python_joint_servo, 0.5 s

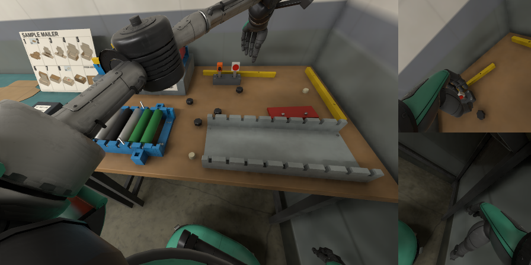R joints -49 12 11 125 19 -30 -3, 225 -289 603, 0 0 -100, 100 0 0, 96, tips 15 -12 123, 21 106 124, 4 106 125, -13 107 122, -28 104 102. L joints 104 5 -82 36 60 -71 44, 752 88 996, 0 0 -100, -98 -19 0, 34, tips 15 -22 125, 21 -71 125, 4 -71 126, -13 -72 122, -28 -74 109. Torso joints 206. Base. Head 24 42. Camera 149 34 1249, 56 30 -77, 40 -91 -7
right.servo_j([-0.863, 0.207, 0.186, 2.185, 0.326, -0.529, -0.058])
right.gripper.move(0.096)
right.move_thumb(0.015, -0.012, 0.123)
right.move_index(0.021, 0.106, 0.124)
right.move_middle(0.004, 0.106, 0.125)
right.move_ring(-0.013, 0.107, 0.122)
right.move_little(-0.028, 0.104, 0.102)
left.servo_j([1.813, 0.095, -1.424, 0.622, 1.052, -1.238, 0.762])
left.gripper.move(0.034)
left.move_thumb(0.015, -0.022, 0.125)
left.move_index(0.021, -0.071, 0.125)
left.move_middle(0.004, -0.071, 0.126)
left.move_ring(-0.013, -0.072, 0.122)
left.move_little(-0.028, -0.074, 0.109)
torso.move(0.206)
base.move(0.000, 0.000, 0.000)
head.move(0.419, 0.732)

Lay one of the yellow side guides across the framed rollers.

right.servo_j([-0.865, 0.206, 0.186, 2.187, 0.326, -0.528, -0.059])
left.servo_j([1.813, 0.102, -1.425, 0.635, 1.051, -1.240, 0.766])
left.move_thumb(0.015, -0.023, 0.125)
left.move_middle(0.004, -0.072, 0.125)
base.move(0.043, 0.016, 0.012)
head.move(0.417, 0.731)
